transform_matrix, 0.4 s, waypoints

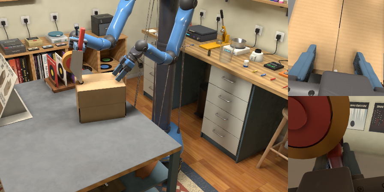R 755 -100 404, 68 73 1, -71 67 -21, 26. L 604 24 222, 48 -44 -76, -68 -74 0, 73. Base. Camera 1881 896 931, -77 -42 -48, -49 87 3
right matrix: 0.158 -0.713 0.683 0.755 -0.138 0.669 0.730 -0.100 -0.978 -0.209 0.007 0.404; gripper: 0.026
left matrix: 0.556 -0.676 0.484 0.604 -0.512 -0.737 -0.441 0.024 0.655 -0.002 -0.756 0.222; gripper: 0.073
base: 0.000 0.000 0.000

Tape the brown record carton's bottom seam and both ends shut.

right matrix: 0.215 -0.702 0.679 0.723 -0.190 0.652 0.734 -0.068 -0.958 -0.287 0.007 0.397; gripper: 0.000
left matrix: 0.562 -0.676 0.476 0.604 -0.517 -0.737 -0.436 0.024 0.646 -0.001 -0.763 0.216; gripper: 0.074
